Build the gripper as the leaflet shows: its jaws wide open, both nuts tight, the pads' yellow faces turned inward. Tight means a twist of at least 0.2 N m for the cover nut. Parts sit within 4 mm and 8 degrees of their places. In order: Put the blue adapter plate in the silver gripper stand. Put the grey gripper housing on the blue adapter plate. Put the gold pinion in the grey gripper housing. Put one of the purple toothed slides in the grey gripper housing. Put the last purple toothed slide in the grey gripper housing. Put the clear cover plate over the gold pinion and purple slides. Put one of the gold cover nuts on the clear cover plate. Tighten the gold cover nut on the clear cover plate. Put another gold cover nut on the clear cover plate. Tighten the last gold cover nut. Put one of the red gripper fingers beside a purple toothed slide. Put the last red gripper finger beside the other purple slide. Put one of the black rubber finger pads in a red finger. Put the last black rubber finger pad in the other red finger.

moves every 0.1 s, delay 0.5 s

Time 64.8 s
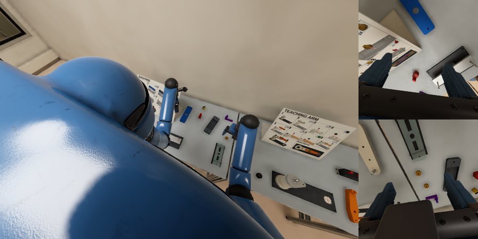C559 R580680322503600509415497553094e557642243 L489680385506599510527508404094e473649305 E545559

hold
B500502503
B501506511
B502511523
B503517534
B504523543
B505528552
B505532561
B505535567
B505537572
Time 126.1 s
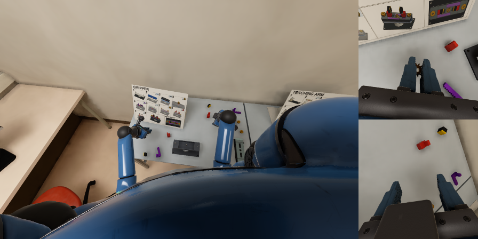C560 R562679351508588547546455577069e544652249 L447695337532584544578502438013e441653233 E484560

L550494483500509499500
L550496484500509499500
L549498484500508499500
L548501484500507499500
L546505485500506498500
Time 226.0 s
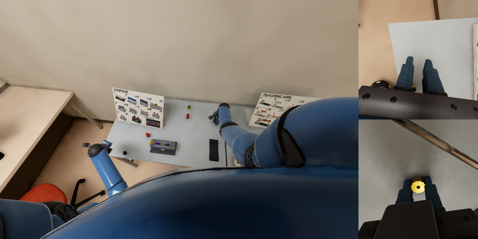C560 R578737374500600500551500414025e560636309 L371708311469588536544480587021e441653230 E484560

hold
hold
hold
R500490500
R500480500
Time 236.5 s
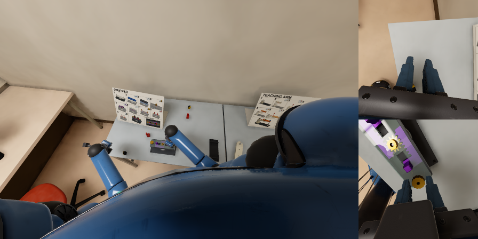C560 R486713317499600500541500591029e543653261 L371708311469588536544480587021e441653230 E484560

R500500500500448500500
R500500500501448500500
R500506500501449500500
R500513500500451500470
R500510500500467500500
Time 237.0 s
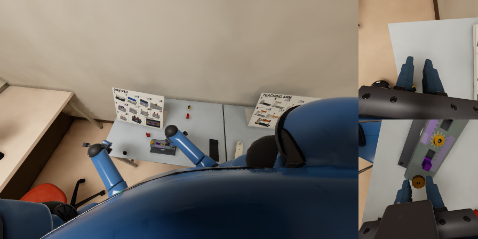C560 R486713317500600500436500577029e543653261 L371708311469588536544480587021e441653230 E484560

R500503500500487500500
hold
hold
hold
R501500499500525500500
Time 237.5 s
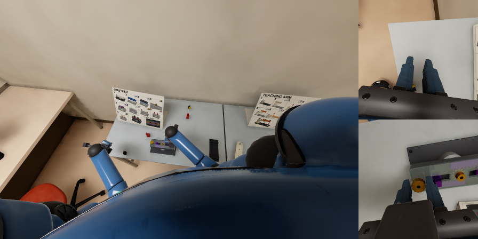C560 R486716317500600500400500501029e543653261 L371708311469588536544480587021e441653230 E484560

R501501499500549500500
R500501499500556500500
R500501499500557500500
R500501499500557500500
R500501499500557500500
R500501499500557501500
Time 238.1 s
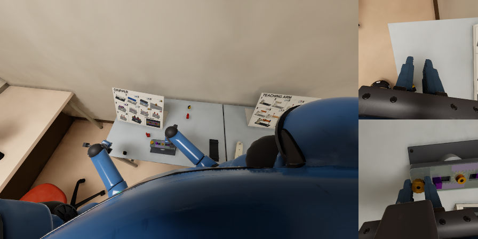C560 R486716317500600500401500514024e543653261 L371708311469588536544480587021e441653230 E484560

R500501500500556501500
R500501500500557500500
R500501500500557500500
R500501500500557501500
R500501500500557500500
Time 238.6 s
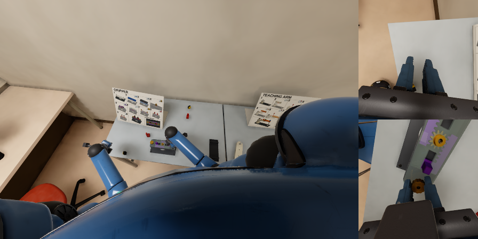C560 R486716317500600500466500594024e543653261 L371708311469588536544480587021e441653230 E484560

R500501500500557500500
R500501500500557500500
R500501500500557500500
R500501500500557501500
R500501500500557500500
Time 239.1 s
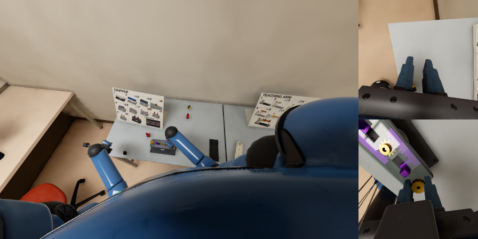C560 R486717317500600500568500574024e543653261 L371708311469588536544480587021e441653230 E484560

R501501500500557500500
R501501500500557501500
R501501500500557500500
R501501500500557500500
R501501500500557500500
